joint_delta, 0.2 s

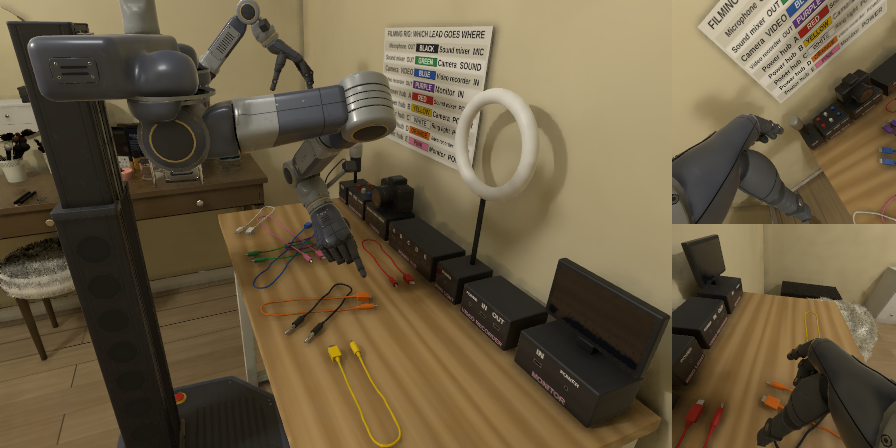R joints 7 94 -126 105 -107 99 32, 412 -154 107, 49 -8 -87, -17 -98 0, 72, tips 15 -12 123, 15 105 124, 6 43 75, -10 40 66, -21 39 60. L joints 86 89 -41 100 89 -102 12, 389 414 414, 0 0 -100, -100 0 0, 96, tips 15 12 123, 21 -106 124, 4 -106 125, -13 -107 122, -28 -104 102. Torso joints 581. Base. Camera 131 -900 567, 27 87 -43, 96 -29 0

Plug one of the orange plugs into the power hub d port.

R498490492492494494503485t500510502i500484502m500500500r500500500l500500500 B500500500
